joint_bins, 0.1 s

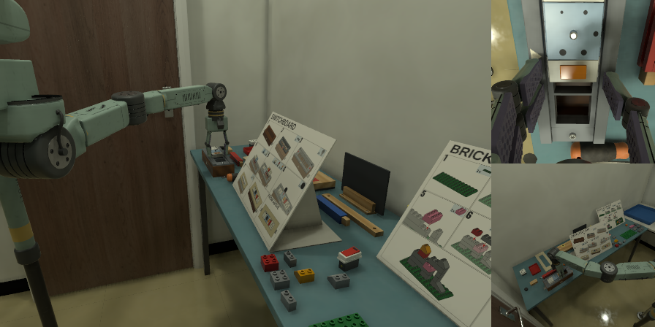R joints -68 96 92 42 84 93 115, 701 506 835, 0 0 -100, 100 1 0, 58. Torso joints 602. Base. Camera 463 -674 1184, 28 91 -32, 96 -29 -1

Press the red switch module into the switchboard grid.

123 131 126 140 126 130 120 115 128 128 128 128
